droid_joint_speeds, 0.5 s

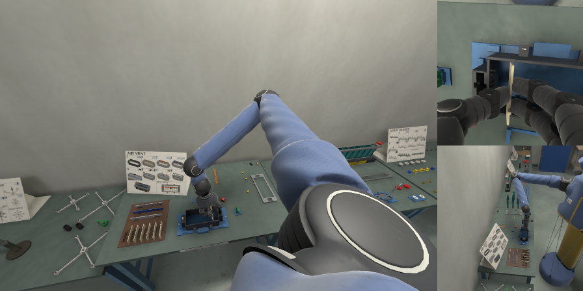R joints 92 49 -126 130 -71 -20 109, 483 -318 91, -3 -15 -99, 50 85 -14, 0, tips 0 -10 175, 15 9 177, -15 9 177. Torso joints 903. Base. Camera 123 -64 878, 61 -52 -60, -65 -76 0

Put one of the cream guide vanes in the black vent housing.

[-0.02, 0.00, 0.01, -0.05, 0.02, 0.06, -0.06, 1.00, 0.000, 0.000, 0.000, 0.000, 0.000, 0.000, 0.000, 0.000, 0.000, 0.000, 0.000, 0.000, 0.000]
